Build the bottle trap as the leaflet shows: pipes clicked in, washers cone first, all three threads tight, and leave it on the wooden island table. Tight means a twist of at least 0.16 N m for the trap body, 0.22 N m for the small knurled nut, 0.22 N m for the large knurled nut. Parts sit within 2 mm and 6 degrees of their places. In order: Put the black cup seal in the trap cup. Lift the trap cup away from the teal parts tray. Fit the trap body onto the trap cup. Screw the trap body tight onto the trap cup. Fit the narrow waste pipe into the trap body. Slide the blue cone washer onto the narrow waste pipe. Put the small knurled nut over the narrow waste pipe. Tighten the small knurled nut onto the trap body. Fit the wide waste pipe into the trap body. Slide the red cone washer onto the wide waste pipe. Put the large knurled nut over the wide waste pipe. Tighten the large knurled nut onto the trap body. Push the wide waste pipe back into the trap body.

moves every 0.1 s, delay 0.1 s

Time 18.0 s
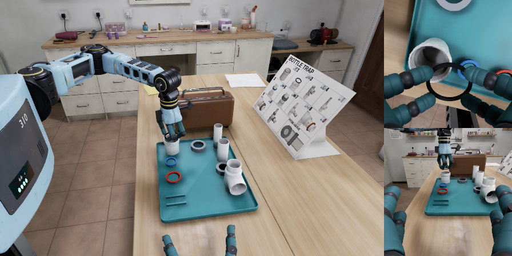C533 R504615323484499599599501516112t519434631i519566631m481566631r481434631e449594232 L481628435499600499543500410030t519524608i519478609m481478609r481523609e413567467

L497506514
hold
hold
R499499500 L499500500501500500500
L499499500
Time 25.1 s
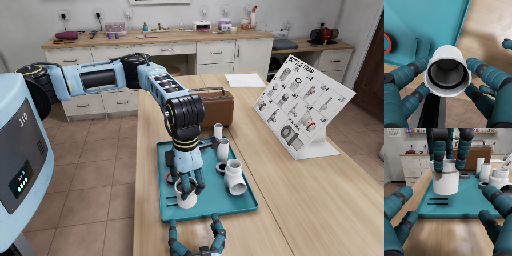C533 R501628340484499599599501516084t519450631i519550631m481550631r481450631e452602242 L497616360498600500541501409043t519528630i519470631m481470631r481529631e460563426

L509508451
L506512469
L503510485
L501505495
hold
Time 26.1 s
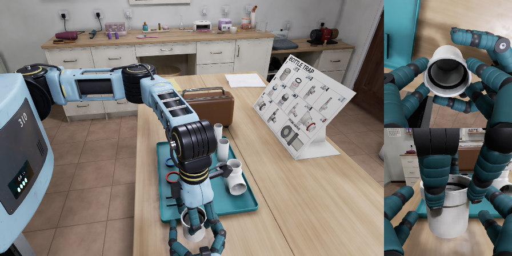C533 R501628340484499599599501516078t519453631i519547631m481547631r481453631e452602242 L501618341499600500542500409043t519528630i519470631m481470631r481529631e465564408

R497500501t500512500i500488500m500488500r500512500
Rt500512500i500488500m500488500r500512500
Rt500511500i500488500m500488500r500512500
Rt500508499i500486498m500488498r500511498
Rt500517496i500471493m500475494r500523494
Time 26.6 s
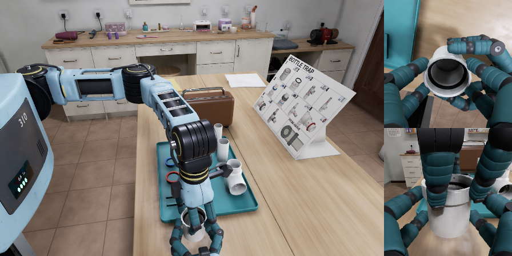C533 R501628340484499599599501516055t519466631i519537632m481534631r481468631e452603242 L501618341499600500542500409043t519528630i519470631m481470631r481528631e465564408

R499499501t500525492i500460486m500463487r500534487
Rm500464487r500533488
hold
hold
R499498501500499500500
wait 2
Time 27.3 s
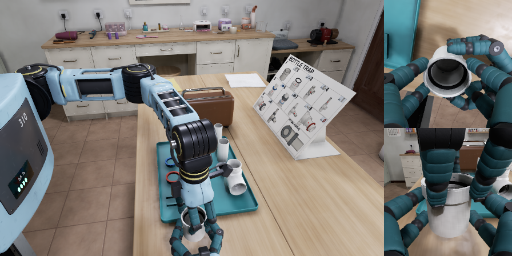C533 R501628340484499599599500516050t518468630i519535631m481533631r481469631e452603242 L501618341499600500542500409042t519528630i519470631m481470631r481529631e465564408

hold
Lt500488498i500520495m500520495r500482495
Lt500496499i500507499m500507499r500494499
L498501501500501500500t500501500i500499500m500499500r500501500
L498498502t500503500i500497500m500497500r500503500
L499486503500503500500t500505500i500495500m500495500r500505500
L502473507500504500500t499509500i500491500m500491500r500509500
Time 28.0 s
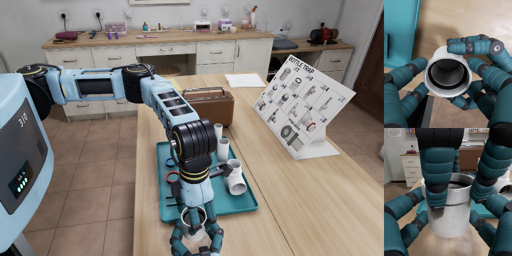C533 R501628341483499599599501517050t518469630i519535631m481533631r481469631e452603242 L501618341499600500542501409048t519531630i519467631m481468631r481532631e465564408

L512472521500509500500t499509500i500493500m500493500r500510500
L522481538500513500500t499505500i500496500m500496500r500506500
R499499501 L530492551500516500500r500502500
L533499557500518500500t500499501r500499500
L534503559500519499500
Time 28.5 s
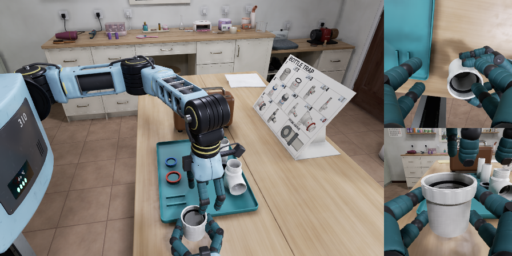C533 R501628340483499599599501517050t518469630i519535631m481533631r481469631e453602242 L508610353498600500527500404063t518540630i519461631m481461631r481540631e464561413

L534505560500519499500
R498499500 L534505560500519499500
L535505561501519500500
L535505561501519500500
L534505560501518499500
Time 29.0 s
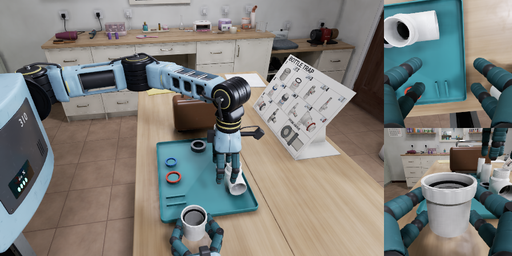C533 R501628341483499599599501517050t518469630i519535631m481533631r481469631e452602242 L523612377498600500501500400062t518539631i519461631m481461631r481539631e462562421

L530505553500516499500
L524504543500513499500
L515502527
L507500513501504499500
L502499505501502499500
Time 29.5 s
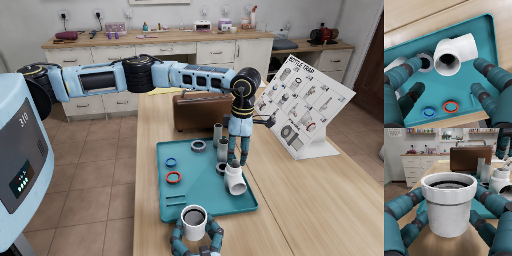C533 R501628341483499599599501517050t518469630i519535631m481533631r481469631e452602242 L534614395498600500482499402062t518539631i519461631m481461631r481539631e462562420

hold
Rt501521494i499462487m499464487r499533488
hold
Ri499462487m499464487r499533488e501505499 L496508499t500495500i500505500m500505500r500495500
Ri499462487m499464487r499533488 L493522498
Ri499462487m499464487r499533488 L492533498i500505500m500505500r500495500
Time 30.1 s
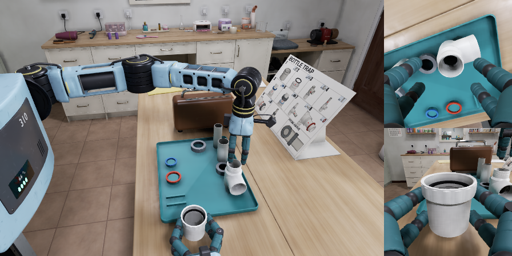C533 R501628341483499599599501517050t518469630i519534631m481533631r481469631e452603241 L535615396499600501481500402058t518537631i519462631m481463631r481537631e462564420

Ri499462487m499464487r499533488 L494534499t500496500i500505500m500505500r500495500
Ri499462487m499464487r499533488 L495527500t500496500i500505500m500505500r500495500
Ri499462487m499464487r499533488 L497516501t500490498i500515498m500515498r500485498
Ri499462487m499464487r499533488 Lt500496499i500505499m500505499r500495499
Ri499462487m499464487r499533488 L498502500t500501500i500499500m500499500r500501500
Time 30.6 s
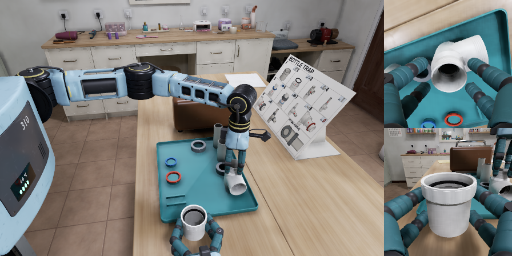C533 R501628341483499599599501517050t518469630i519534631m481533631r481469631e452603241 L533626395499600501481500402039t518528631i519473630m481473631r481527631e462569422

Ri498462487m498464487r498533488 Lm500494501
Ri498462487m498464487r498533488
Ri498462487m498464487r498533488 Lt500494500i500506500m500506500r500494500
Ri498462487m498464487r498533488 L498499500t500488500i500512500m500512500r500488500
Ri498462487m498464487r498533488 L498499499t500488500m500512500
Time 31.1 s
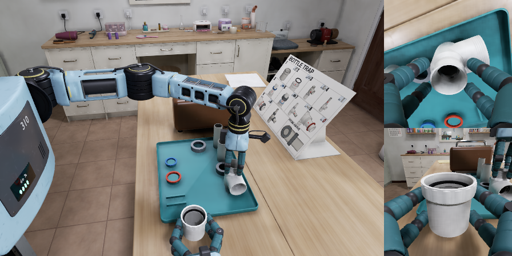C533 R501628341483499599599501517050t518469630i519534631m481533631r481469631e452604241 L533627395499600501481500402043t518529631i519471631m481470631r481529631e462569422

Ri498462487m498464487r498533488 L498499499500501500500t500498499i500503499m500503499r500497499
Ri498462487m498464487r498533488 Lt500492496i500514495m500514495r500487495
Ri498462487m498464487r498533488 L498500500t500483493i500527488m500527488r500474489
Ri498462487m498464487r498533488 L498498500t500477490i500534483m500534483r500467483
Ri498462487m498464487r498533488 L498490500500495499500t500484494i500525489m500525489r500475489
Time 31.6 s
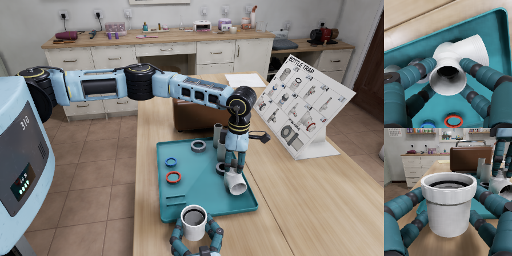C533 R501628341483499599599501517050t518469630i519534631m481533631r481469631e452604241 L533627395499600501480500402025t519521630i519479630m481480630r481520630e462569422

Ri498462487m498464487r498533488 L498482499500489499500t500486495i500523491m500522491r500478491
Ri498462487m498464487r498533488 L496477497500483500500
Ri498462487m498464487r498533488 L495477495500478500500
Ri498462487m498464487r498533488 L493479492500475500500t499484494i500526488m500525488r500475489
Ri498462487m498464487r498533488 L491481489500474500500t499481493i500530486m500528486r500472487
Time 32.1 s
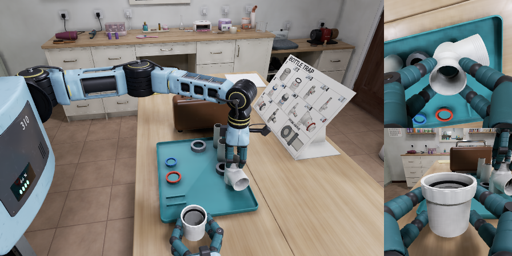C533 R501628341483499599599501517050t518469630i519534631m481533631r481469631e452604241 L532620394499600501499501400025t519520630i519479630m481480630r481520630e461566423

Ri498462487m498464487r498533488 L489483487500474500500t499479491i500533483m500531483r500469484
Ri498462487m498464487r498533488 L488485485500474500500m500531484
Ri498462487m498464487r498533488 L489486484500474500500
Ri498462487m498464487r498533488 L488486484499474500500
Ri498462487m498464487r498533488 L488487484499474500500
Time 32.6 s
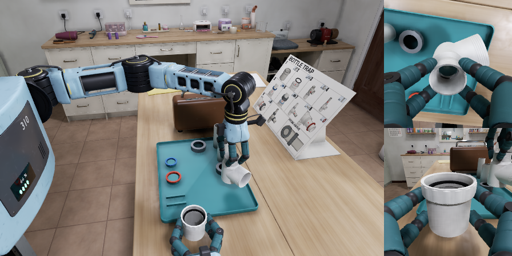C533 R501628341483499599599501517050t518469630i519534631m481533631r481469631e452604241 L528613388499600500535501407024t519520630i519479630m481481630r481519630e461563423

Ri498462487m498464487r498533488 L488487484500474500500
Ri498462487m498464487r498533488 L488487484500474501500
Ri498462487m498464487r498533488 L488486483500474501500
Ri498462487m498464487r498533488 L489486483500474500500
Ri498462487m498464487r498533488 L489487483500474500500
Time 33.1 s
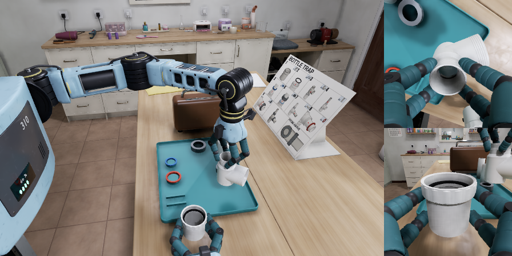C533 R501628341483499599599501517050t518469630i519534631m481533631r481469631e452604241 L524609381499600500564501423024t519520630i519479630m481481630r481519630e461561423

Ri498462487m497464487r497533488 L489487483500474500500
Ri497462487m497464487r497533488 L488487484499474500500
Ri497462487m497464487r497533488 L488486484499474500500
Ri497462487m497464487r497533488 L488486484500474500500
Ri497462487m497464487r497533488 L489486484500474500500
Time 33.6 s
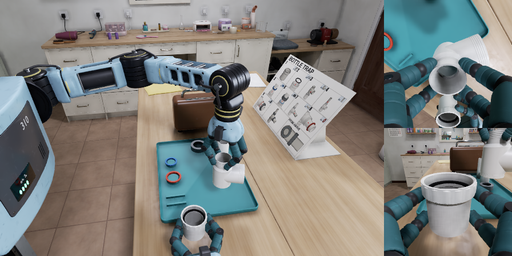C533 R501628341483499599599501517050t518469630i519534631m481533631r481469631e452604241 L519603373499600499589500455024t519520630i519479630m481481630r481519630e461559421

Ri497462487m497464487r497533488 L489487484500474500500
Ri497462487m497464487r497533488 L488487484500474500500
Ri497462486m497464486r497533487 L488487484500474500500
Ri497462486m497464486r497533487 L488487484500474500500
Ri497462487m497464487r497533488 L488487484500474500500
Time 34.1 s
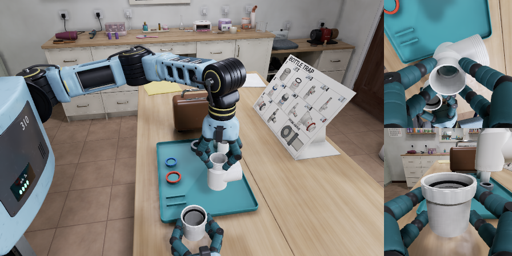C533 R501628340483499599599501517049t518469630i519534631m481532631r481469631e452604241 L515598366500600499600500490024t519520630i519479630m481481630r481519630e462556418

Ri497463487m497465487r497533488 L489487484499474500500
Ri497463487m497465487r497533488 L489487484499473500500
Rt502521495i497463487m497465487r497533488 L489487484499473500500
Ri497463487m497464487r497533488 L488487484500474501500
Ri497463487m497464487r497533488 L488487484500474501500
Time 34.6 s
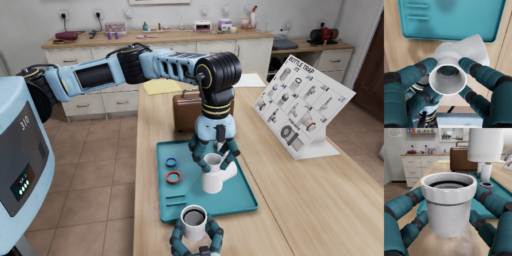C533 R501628340483499599599501517050t518469630i519534631m481532631r481469631e452604241 L511593358500600499596500528024t519520630i519479630m481481630r481519630e462553415

Ri497463487m497465487r497533488 L488487484500474500500
Ri497463487m497465487r497533488 L488487484500474500500
Ri497463487m497465487r497533488 L488487484500474500500i501533482m501530484r501470484
Ri497463487m497465487r497533488 L489487484500474500500i501533482m501530484r501470484
Ri497463487m497465487r497533488 L489487484500474500500i501533482m501530484r501470484
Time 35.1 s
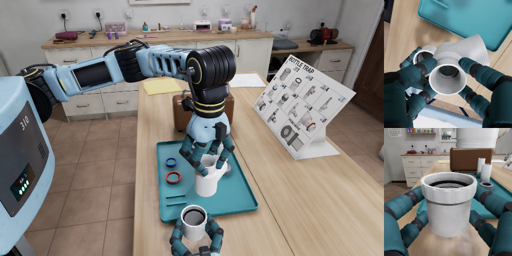C533 R501628340483499599599501517050t519468630i519534631m481532631r481469631e452604241 L508588351500600499580500560024t519520630i519479630m481481630r481519630e462550411

Ri497463487m497465487r497533488 L489487484500474500500t499480492i501533482m501530484r501470484
Ri497463487m497465487r497533488 L488488483500474500500i501533482m501530484r501470484
Ri497463487m497465487r497533488 L488489483499474500500i501533483m501530485r501470485
Ri497463487m497465487r497533488 L487492483499474500500i501533483m502530485r502470485
Ri497463487m497465487r497533488 L488499485499474500500i502533483m502530485r502470485
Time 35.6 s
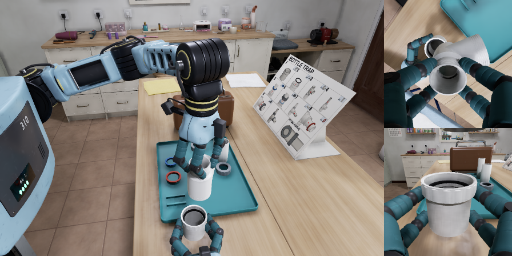C533 R501628340483499599599501517050t519468630i519534631m481532631r481469631e452604241 L504584345501600500555500583024t519520630i519479630m481481630r481519630e462547407

Ri497463487m497465487r497533488 L490507487500474500500i502533483m502530485r502470485
Ri497463487m497465487r497533488 L493514492500474500500i502533483m502529485r502470485
Ri497463487m497465487r497533488 L496519496500475500500i502533483m502529485r502470485
Ri497463487m497465487r497533488 L498522500500478500500i502533482m502529485r502470484
Ri497463487m497465487r497533488 L499523501500483500500i502533482m502529485r502470484
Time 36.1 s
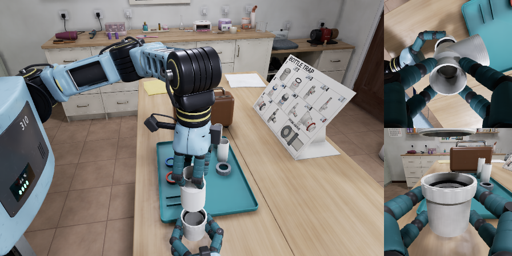C533 R501628340483499599599501517050t519468630i519534631m481532631r481469631e452604241 L502587339501600500522500598024t520520630i519479630m481482630r481519630e462548405

Ri497463487m497465487r497533488 L498517501500489500500i502533482m502529485r502470484
Ri497463487m497465487r497533488 Li502533482m502529484r502470484
Ri497463487m497465487r497533488 L498503501t498480492i502533482m502529485r502470485
Ri497463487m497465487r497533488 Li502533482m502529485r502470485
Ri497463487m497465487r497533488 Li502533482m502529485r502470484
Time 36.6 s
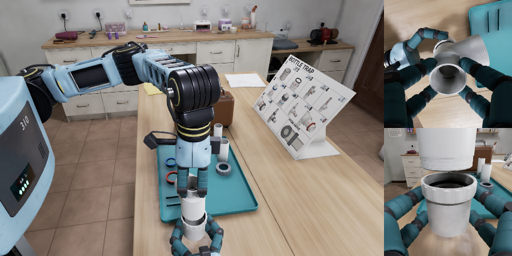C533 R501628340483499599599501517050t519468630i519534631m481532631r481469631e452604241 L502593340501600500506500600024t519520630i519479630m481482630r481519630e463550406

Ri497463486m497465486r497533488 Li502533482m502529485r502470484
Ri497463486m497465486r497533488 Li502533482m502529485r502470484
Ri497463487m497465487r497533488 Li502533482m502529485r502470485
Ri497463487m497465487r497533488 L499499502i502533482m502529485r502470485
Ri497463487m497465487r497533488 Li502533482m502529485r502470485
Ri497463487m497465487r497533488 Li502533482m502529485r502470484
Ri497463487m497465487r497533488 Li502533482m502529485r502470484
Ri497463487m497465487r497533488 Li502533482m502529485r502470484
Ri497463487m497465487r497533488 Li502533482m502529485r502470485
Ri497463487m497465487r497533488 Li502533482m502529485r502470485
Ri497463487m497465487r497533488 L498503501i502533482m502529485r502470484
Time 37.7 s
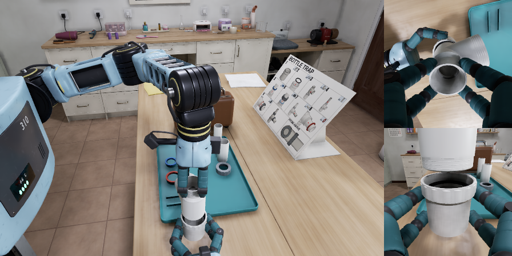C533 R501628340483499599599501517050t519468630i519534631m481532631r481469631e452604241 L502593340501600500506500600025t519520630i519480630m481482630r481519630e463550406

Ri497463487m497465487r497533488 L498508500i502533482m502529485r502470484
Ri497463487m497465487r497533488 L498513499i502533482m502529485r502470484
Ri497463487m497465487r497533488 L498514499i502533482m502529485r502470485
Ri497463487m497465487r497533488 L498512500500512500500i502533482m502529485r502470485
Ri497464487m497465487r497533488 L498507501500533500500i502533482m503529485r503470485
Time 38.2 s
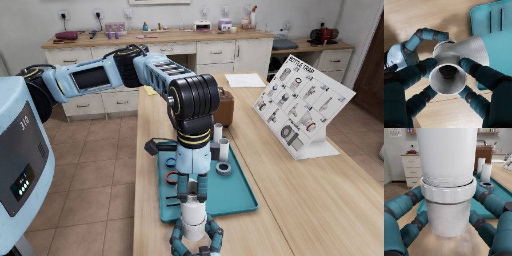C533 R501628340483499599599501517049t519468630i519533631m481532631r481469631e452604241 L502597339501600500507500600025t519520630i519480630m481482630r481519630e463552406

Ri497465487m497465486r497533487 L498505502500552500500i502533482m503529485r503470485
Ri497465487m497465486r497533487 L498504502500564500500i502533482m503529485r503470485
Ri497465487m497465486r497533487 L498503501500569500500i503533482m503529485r503470485
Ri497465488m497465487r497533488 L498503501500570500500i503533482m503529485r503470484
Ri497465488m497466487r497533488 L498503501500571500500i503533481m503529485r503470484
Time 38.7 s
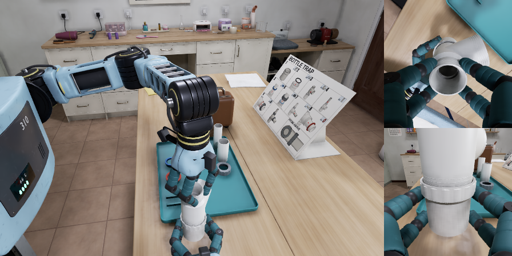C533 R501628340483499599599500517049t519468630i519533631m481532631r481469631e452604241 L501597339500600499579501561025t519520630i519480630m481482630r481519630e464554406

Ri497465488m497466487r497533488 L498503501500571500500i503533481m503529485r503470484
Ri497465488m497465487r497533488 L498503502500571500500i503533482m503529485r503471485
Ri497465487m497465486r497533487 L498503501500571500500i503533482m503529485r503471485
Ri497465487m497466486r497534487 L498503501500571500500i503533482m503529485r503471485
Ri497465488m497466487r497534488 L499503501500571500500i503533482m503529485r503471485
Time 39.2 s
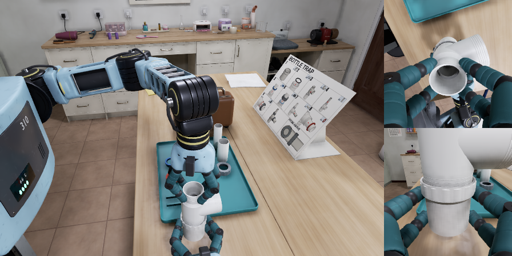C533 R501628340483499599599501517049t519468630i519533631m481532631r481469631e452604241 L500597340499600499597500477025t519520630i519480630m481482630r481518630e464555406

Ri497465488m497466487r497534488 L499503502500571500500i503533482m503529485r503471485
Ri497465487m497466487r497534488 L499503502500571500500i503533482m503529485r503471485
Ri497465487m497466487r497534487 L498503502500571500500i503533482m503529485r503471485
Ri497465487m497466487r497534487 L498503501500571500500i503533482m503529485r503471485
Ri497465487m497466487r497534487 L498503501500571500500i503533482m503529485r503471485
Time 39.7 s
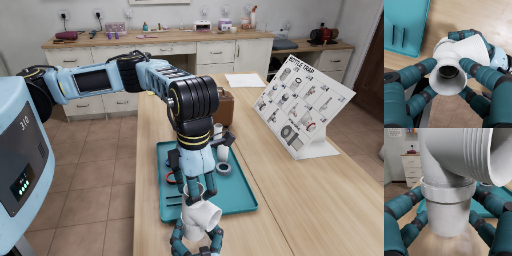C533 R501628340483499599599501517049t519468630i519533631m481532631r481469631e452604241 L501597341499600500534501406025t519520630i519480630m481482630r481518630e464556406

Ri497465488m497466487r497534488 L498503501500571500500i503533482m503529485r503471485
Ri497465488m497466487r497534488 L498503501500572500500i503533482m503529485r503471485
Ri497465487m497466487r497534487 L499503501500572500500i503533482m503529485r503471485
Ri497465487m497466487r497534487 L499503501500571500500i503533482m503529486r503471485
Ri497465487m497466487r497534487 L499503501500571500500i503533482m503529486r503471485
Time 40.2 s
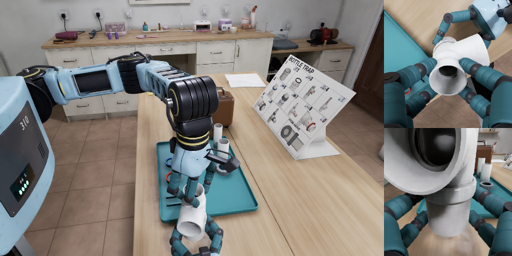C533 R501628340483499599599501517049t519468630i519533631m481532631r481469631e452604241 L502597342499600501440501420025t519520630i519480630m481482630r481518630e464557406

Ri497465488m497466487r497534488 L498503501500571500500i503533482m503528486r503471485
Ri497465488m497466487r497534488 L498503501500571500500i503533482m503528486r503471485
Ri497465488m497466487r497534488 L498502501500571500500i503533481m503528485r503471485
Ri497465488m497466487r497534488 L499502501500571500500i503533481m503528485r503471485
Ri497465488m497466487r497534488 L499502501500571500500i503533481m503528485r503471485
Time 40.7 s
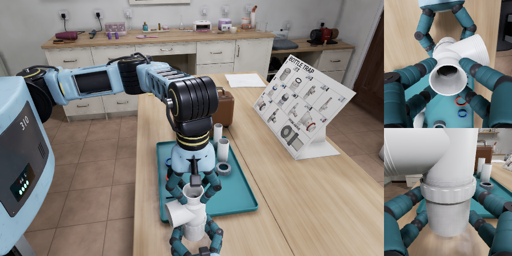C533 R501628340483499599599500517048t519468630i519532631m481532631r481469631e452604241 L502598341501600501400501506025t519520630i519480630m481482629r481518630e464557406

Ri497465488m497466487r497534488 L498503501500571500500i503533482m503528486r503471485
Ri497465488m497466487r497534488 L498503501500560500500i503533482m503528486r503471485
Ri497466488m497466487r497534488 L498503501500539500500i503533482m503528486r503471485
Ri497466488m497466487r497534488 Li503533482m503528486r503471485
Ri497466488m497466487r497534488 Li503533482m503528486r503471485
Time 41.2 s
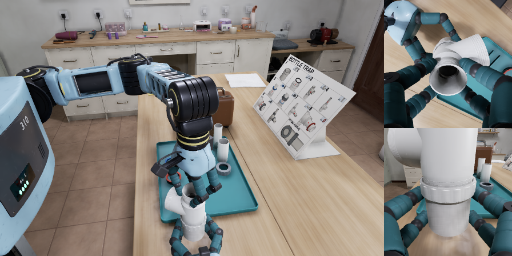C533 R501628340483499599599500517048t519468630i519532631m481532631r481469631e452604241 L502598340501600500436501577025t519520630i519480630m481482629r481518630e464558406

Ri497466488m497466487r497534488 Li503533482m503528486r503471485
Ri497466487m497466487r497534487 Li503533482m503528486r503471485
Ri497466487m497466487r497534487 Lt499485495i502526488m503522491r503477490
Ri497466487m497466487r497534487 Lt500495499i501509497m501508498r501492498
Ri497466488m497466487r497534488 L498502501500496500500t500501500i500499500m500499500r500501500
Ri497466488m497466487r497534488 L498502501500477500500t500503500i500497500m500497500r500503500
Ri497466488m497466487r497534488 L498503501500455500500t499505500i500495500m500496500r500505500
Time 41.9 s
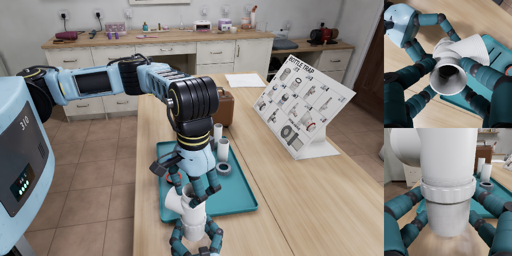C533 R501628340483499599599500517048t519468630i519532630m481532631r481469631e452604241 L502598340501600500437501577027t520521630i519478630m481481630r481519630e464558406

Ri497466488m497466487r497534488 L498502501500438500500t499509501i500491501m500490501r500510501
Ri497466488m497466487r497534488 L498500501500430500500t499508501i500491501m500489501r500511501
Ri497466488m497466487r497534488 L499499501500428500500t500505501i500495501
Ri497466488m497466487r497534488 L499499501500427500500m500496500r500504500
Ri497466488m497466487r497534488 L499500501500427500500r500501500
